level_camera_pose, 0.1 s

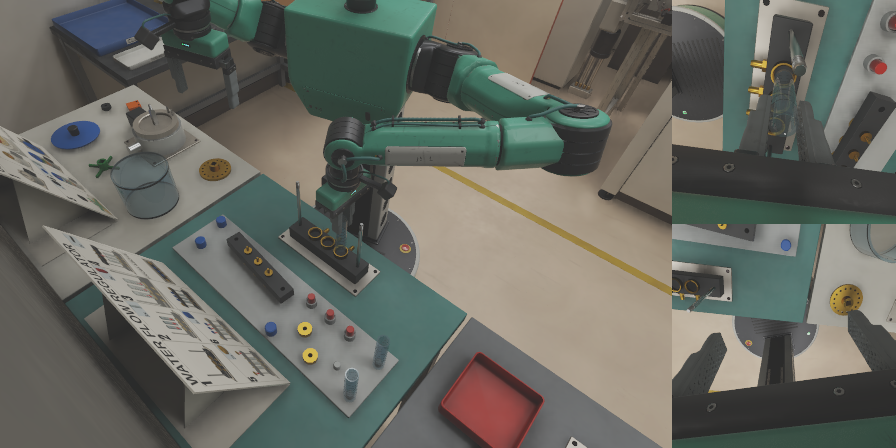R -240 466 741, 0 100 0, -91 0 42, 110. L 26 679 597, 0 100 0, -67 0 -75, 23. Camera 826, 2 75 66, 100 -2 0
R440617435500600500409500542110 L507670399500600500433500425023

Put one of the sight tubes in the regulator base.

L507671399500600500433500425000
